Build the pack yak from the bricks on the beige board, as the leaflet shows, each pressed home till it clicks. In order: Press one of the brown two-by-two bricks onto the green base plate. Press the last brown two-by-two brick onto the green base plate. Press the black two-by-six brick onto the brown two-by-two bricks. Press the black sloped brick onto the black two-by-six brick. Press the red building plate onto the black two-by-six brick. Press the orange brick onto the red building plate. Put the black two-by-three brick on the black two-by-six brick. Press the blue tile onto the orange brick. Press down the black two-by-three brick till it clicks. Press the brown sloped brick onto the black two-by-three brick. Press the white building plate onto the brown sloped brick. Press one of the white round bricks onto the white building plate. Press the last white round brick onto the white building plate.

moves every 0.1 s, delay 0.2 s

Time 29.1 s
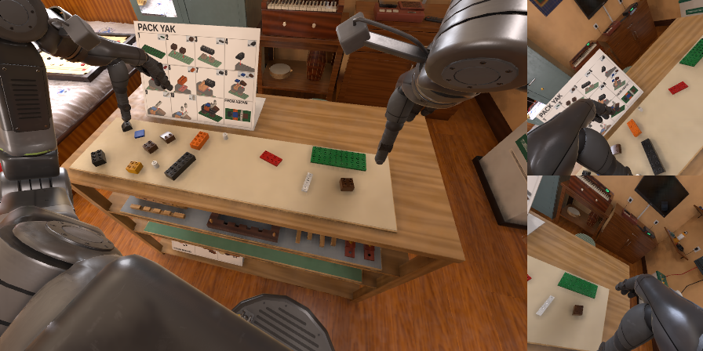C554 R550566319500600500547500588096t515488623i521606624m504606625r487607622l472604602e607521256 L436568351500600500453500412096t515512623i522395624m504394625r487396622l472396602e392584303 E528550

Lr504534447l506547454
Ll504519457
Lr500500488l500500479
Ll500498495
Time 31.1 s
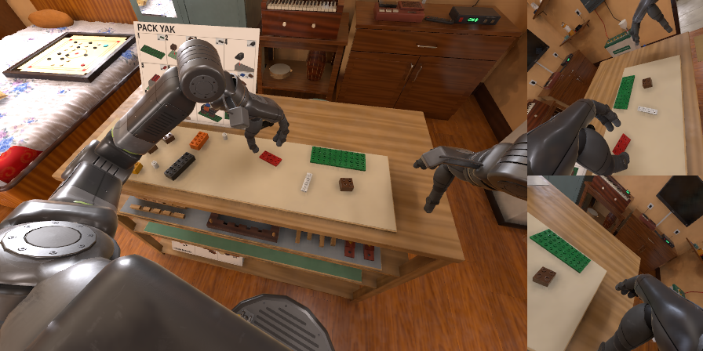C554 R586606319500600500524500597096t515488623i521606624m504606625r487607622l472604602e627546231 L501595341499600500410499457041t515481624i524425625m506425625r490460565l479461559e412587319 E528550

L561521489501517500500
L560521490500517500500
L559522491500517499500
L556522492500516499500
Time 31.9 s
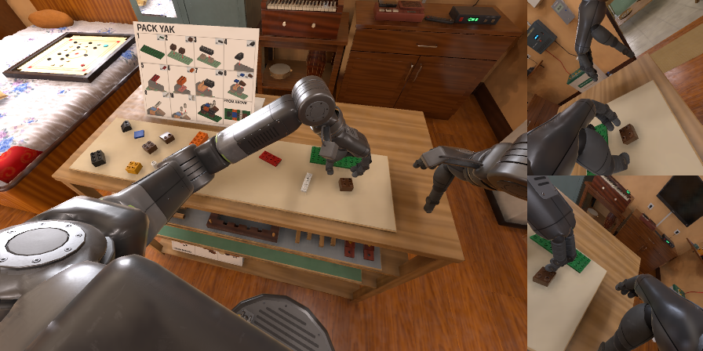C554 R585606319500600500524500597096t515488623i521606624m504606625r487607622l472604602e626546231 L547613334499600501400499502044t515483624i524424625m507424625r490460566l478461560e453596325 E528550

hold
hold
hold
hold
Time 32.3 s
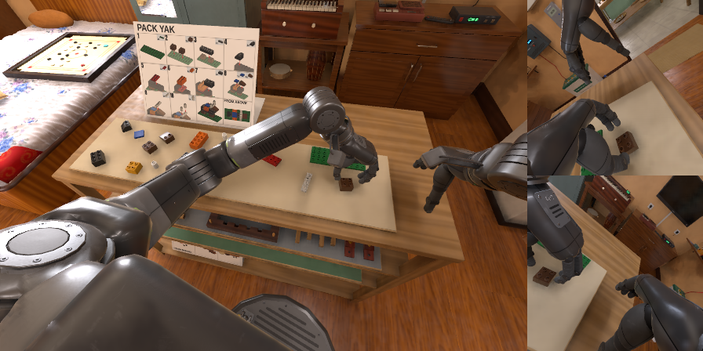C554 R585606319500600500524500597096t515488623i521606624m504606625r487607622l472604602e627546231 L551617333499600501400499506044t515483624i524424625m507424625r490460566l478461560e457598323 E528550

hold
hold
R498498499 L498498500
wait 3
L500507500
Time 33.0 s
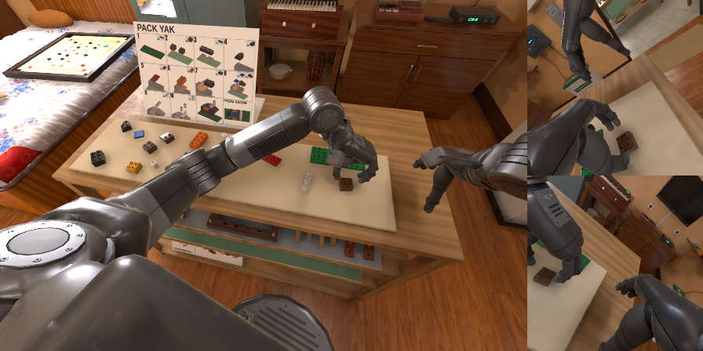C554 R585605319500600500524500597096t515488623i521606624m504606625r487607622l472604602e627546231 L551617334500600501400500505044t515483624i524424625m507424625r490460566l478461560e456598323 E528550

L500516501t500497500i500502500m500502500
L500521500t500492500i500508500m500508500
L499518500t500488500i500511500m500511500
L499511499t500489500i500511500m500511500
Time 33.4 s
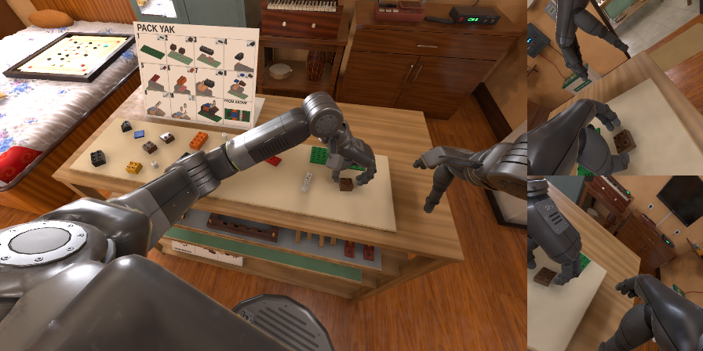C554 R585605319500600500524500597096t515488623i521606624m504606625r487607622l472604602e626546231 L551621334500600500400500505041t515481624i524425625m507425625r490460566l478461560e456599322 E528550

Li500509500m500508500
Lt501492498i499503499m499503499r500499498l501500499
Lt502481494i498507497m499507496r500500497l501500497
Lt503472489i498511495m499511494
Lt503473490r500500497l501500497
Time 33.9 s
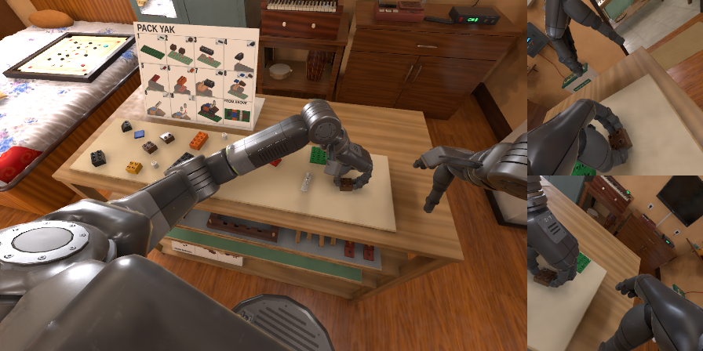C554 R585605319500600500524500597096t515488623i521606624m504606625r487607622l472604602e626546232 L551625334500600501400500505027t515476625i524433626m507433626r490460566l479461560e456601321 E528550

Lt503472490i498515496m499514495r500500497l501500497
L499498500t503473491r500500497
L499489500r500500497l500500498
L499478500r500500497l500500498
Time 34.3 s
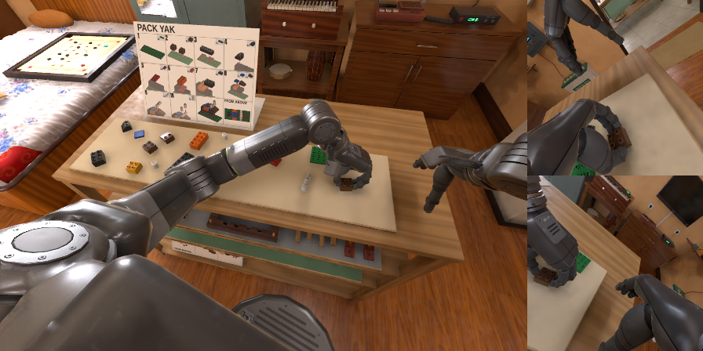C554 R585605319500600500524500597096t515488623i521606624m504606625r487607622l472604602e627546231 L551625334500600501400500505026t515473624i524432625m506433625r490460562l479461556e456601321 E528550

L499472500
L499475499i499514496r500499498l500499498
L499484499
hold
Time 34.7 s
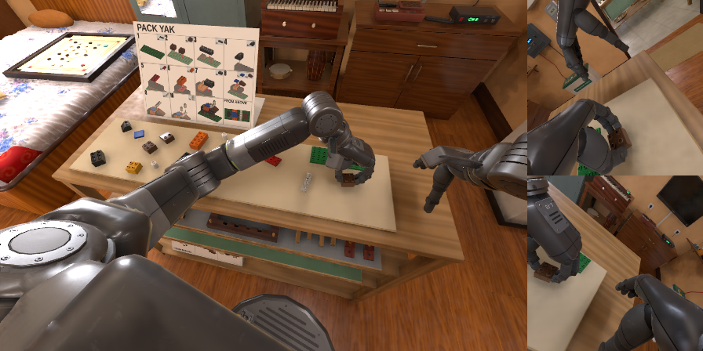C554 R585605319500600500524500597096t515488623i521606624m504606625r487607622l472604602e626546231 L551619334500600501400500505026t515474624i523433625m506433625r490460559l479461553e456598323 E528550

Lr499499499l500499499
hold
hold
L494499512500502500500t502472491r500499499l500499499
L487499527500506500500
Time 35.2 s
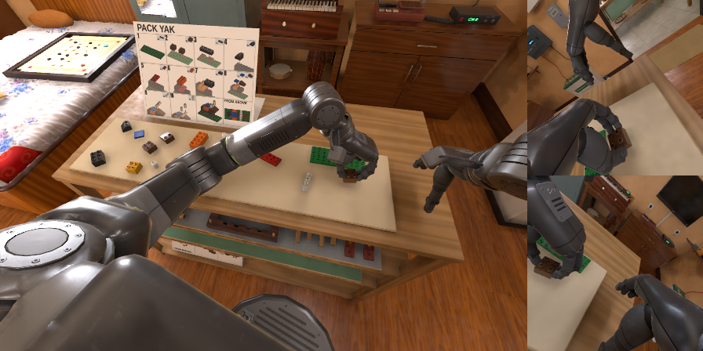C554 R585605319500600500524500597096t515488623i521606624m504606625r487607622l472604602e626546231 L551615334500600501400500505026t515474624i524433625m506433625r490459557l478459552e457597324 E528550

L481500544500509499500
L478502553499511499500r500498499
L478502553499511500500
L480502545500509500500
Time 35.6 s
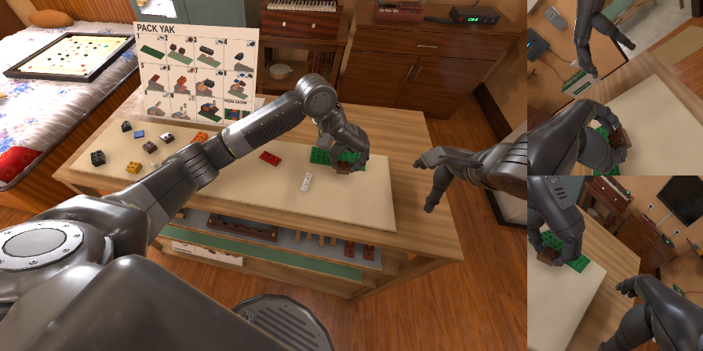C554 R585605319500600500524500597096t515488623i521606624m504606625r487607622l472604602e626546231 L547615343500600501401500512026t515474624i524433625m506433625r490458556l478458551e455594326 E528550

L487508527500506500500
L494515512
L498512502
L499505500501500500500
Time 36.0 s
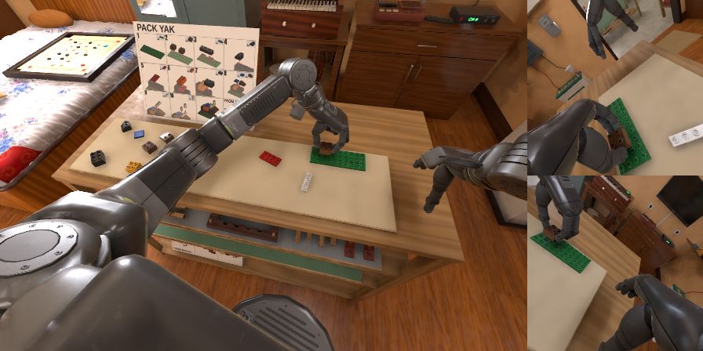C554 R585605318500600500524500597096t515488623i521606624m504606625r487607622l472604602e627546231 L540617361500600499403500524026t515474624i524433625m506433625r490457555l478458551e455589329 E528550

hold
hold
L499500499
L498502498501499500500
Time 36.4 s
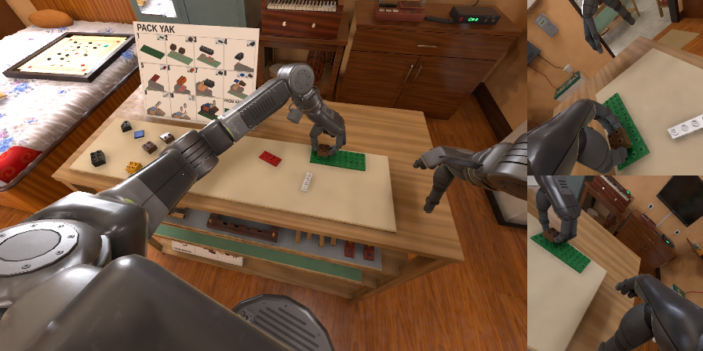C554 R585605318500600500524500597096t515488623i521606624m504606625r487607622l472604602e627546231 L539620362500600500403500525026t515474624i524433625m506433625r490457555l478458551e456590328 E528550

L498502498
L498502498
L499502499
L499503499
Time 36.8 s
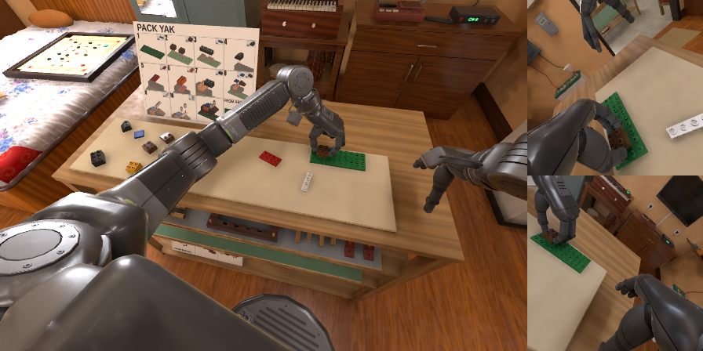C554 R585605318500600500524500597096t515488623i521606624m504606625r487607622l472604602e627546231 L539621362500600501403500524026t515474624i524433625m506433625r490457555l478458551e455590328 E528550

L499503499
L499503499
L499503499
L499503499
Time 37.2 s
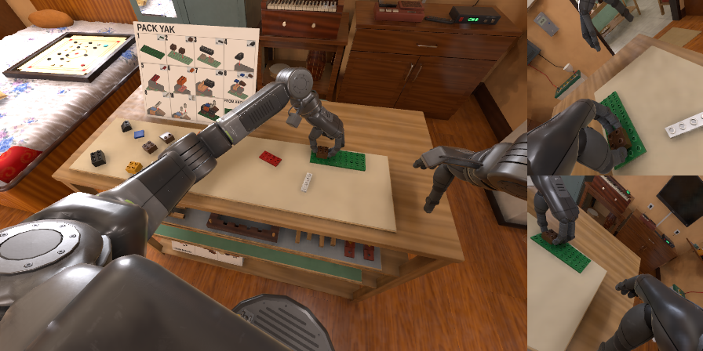C554 R585605319500600500524500597096t515488623i521606624m504606625r487607622l472604602e627546231 L539622362500600501403500524026t514474624i524433625m506433625r490457555l478458551e455591328 E528550

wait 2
L499505499
L499507499
L499509499
L499510499
L499509499
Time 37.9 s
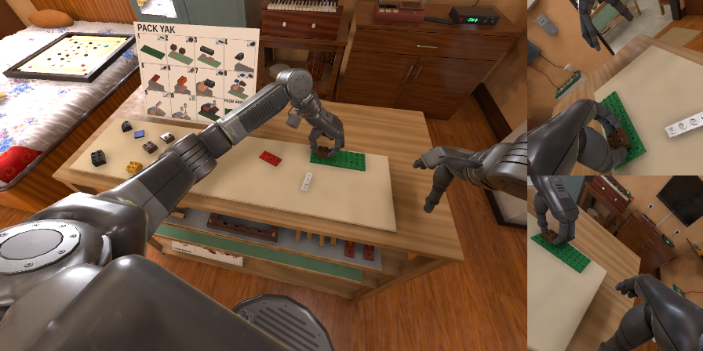C554 R585605319500600500524500597096t515488623i521606624m504606625r487607622l472604602e627546232 L539623362500600501403500524025t514474624i524433625m506433625r490457555l478458551e455591328 E528550

hold
hold
L498505498t501486496i499507498m500507498
L498501498t501500500i500501500m500501500
L498499498t500501500i500499500m500499500
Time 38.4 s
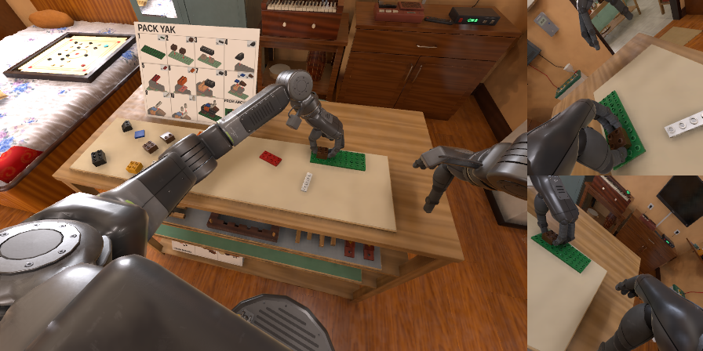C554 R585605319500600500524500597096t515488623i521606624m504606625r487607622l472604602e627546232 L539623362500600501403500524025t514474624i524433625m506433625r490457555l478458551e455592328 E528550

L498498499t500501500i500498500m500498500
Lt500501500i500498500m500498500
L499495499t500502500i500498500m500498500
L499483499t501506500i500494500m500494500r500502504l500502503
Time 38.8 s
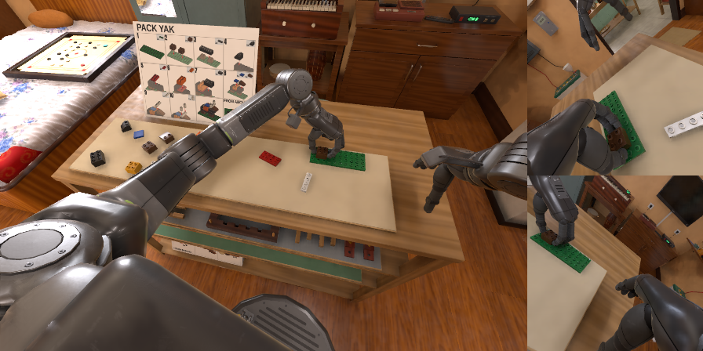C554 R585605318500600500524500597096t515488623i521606624m504606625r487607622l472604602e626546231 L538623361500600500403500524030t514476624i523431625m506431625r490457555l478458551e454591327 E528550

L495471500500499500500t501503500i500497500m500497500r500501504l500501503
L475472501500494500500t501505500i500495500m500495500r500502507l501502506
L453481503500489500500t500503500r500500504l500500503
L436491505500485500500r500500503l500500503
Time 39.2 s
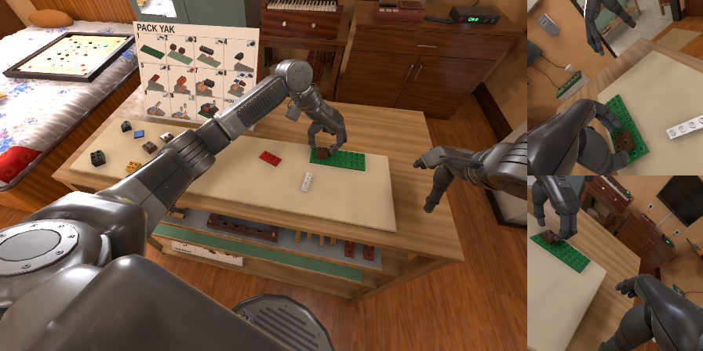C554 R585605318500600500524500597096t515488623i521606624m504606625r487607622l472604602e626546231 L537616361500600501403500523039t515480624i523426625m506426625r490458559l478459553e454590328 E528550

L431497506500484500500r500500502l500500502
L430500506499483500500r500500502
L430500506499483500500
L431499506500483500500r500500502l501500501
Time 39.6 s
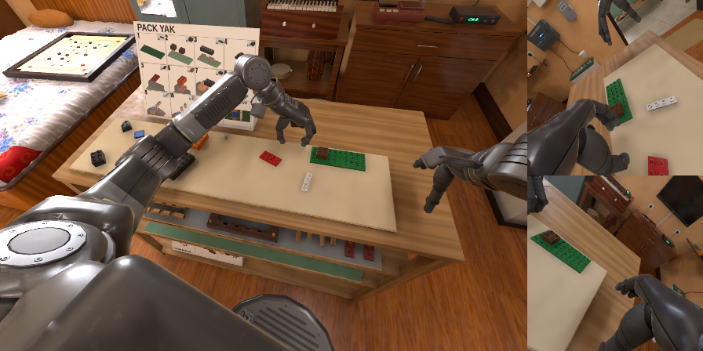C554 R585605318500600500524500597096t515488623i521606624m504606625r487607622l472604602e627546231 L513613363500600501400500503044t515483624i524424625m506424625r490459563l478460557e433591326 E528550

L432499507500484500500r500501501
L432499506500484501500r500501501
L431499505499483501500r500501501l500501501
L431498504499483500500
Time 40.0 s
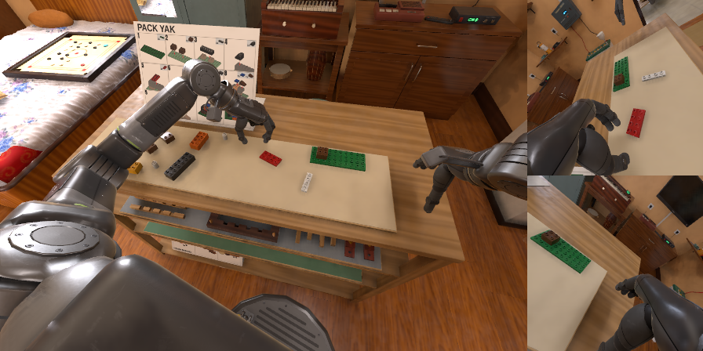C554 R585605319500600500524500597096t515488623i521606624m504606625r487607622l472604602e627546231 L486613366500600501402501480044t515483624i524424625m506424625r490459565l479460559e409588316 E528550

L433498504500484500500
L445498503500487500500e461449474
L459499502500490501500e473453481
L468499503500492501500e483472484
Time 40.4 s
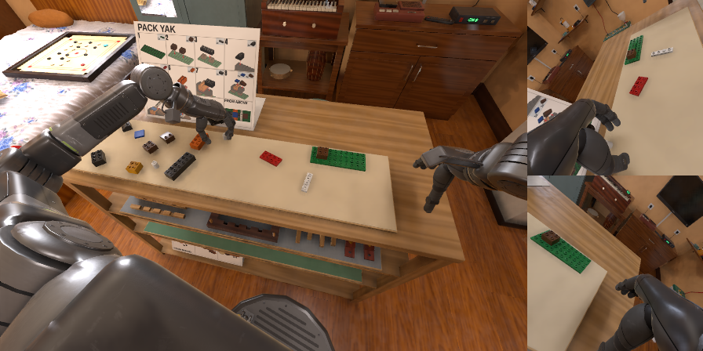C554 R585605319500600500524500597096t515488623i521606624m504606625r487607622l472604602e627546231 L459613369500600501409501458044t515483624i524424625m506424625r490460566l479461560e389576304 E528550

L470499503500492501500e491499485
L461500504500490500500e493525477
L447500504500486500500
L434500505500484500500
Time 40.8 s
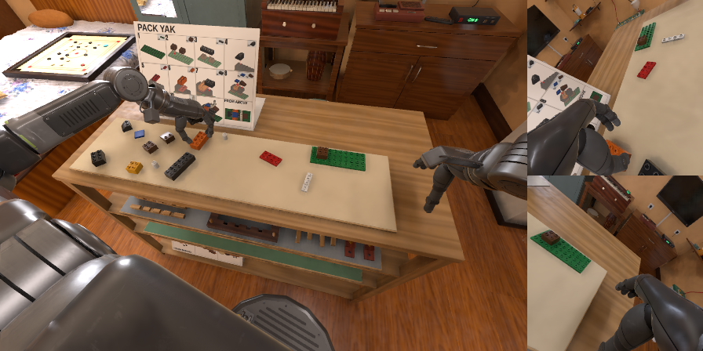C554 R585605319500600500524500597096t515488623i521606624m504606625r487607622l472604602e627546231 L446613370500600501415500448044t515483624i524424625m506424625r490460566l479461560e380564297 E528550

L430499505500483501500
L432500504499484501500
L437500503499485501500
L452505502499488501500
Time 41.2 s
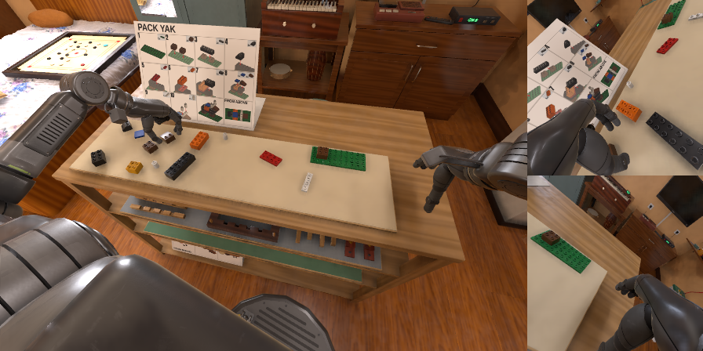C554 R585605319500600500524500597096t515488623i521606624m504606625r487607622l472604602e627546231 L420613372501600501428501431044t515483624i524423625m506424625r490460566l479461560e379577286 E528550

L471511502500492501500
L488511501
L497506500
hold
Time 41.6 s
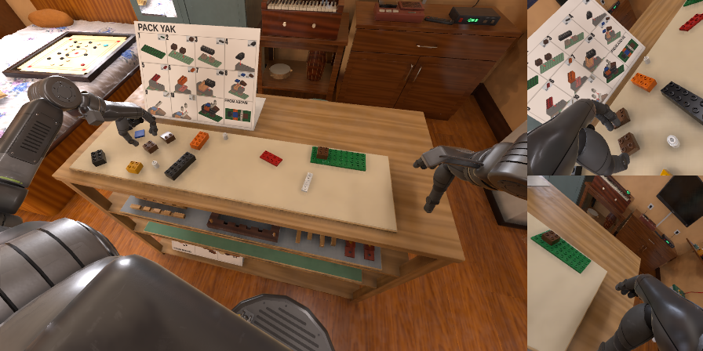C554 R585605319500600500524500597096t515488623i521606624m504606625r487607622l472604602e627546231 L403616373501600500439501421044t515483624i524423625m506424625r490460566l479461560e379582281 E528550

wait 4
L502498500
hold
hold
L501499499
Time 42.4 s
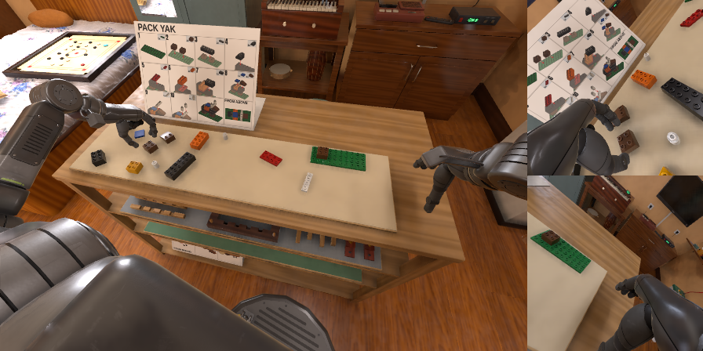C554 R585605319500600500524500597096t515488623i521606624m504606625r487607622l472604602e627546231 L403617373500600500439500421044t515483624i524423625m506424625r490460566l479461560e379582281 E528550

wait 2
L501505499
L502514499t500499500i500501500m500501500e500501498
L502519499t500493500i500507500m500507500
L501519499t500488500i500512500m500512500
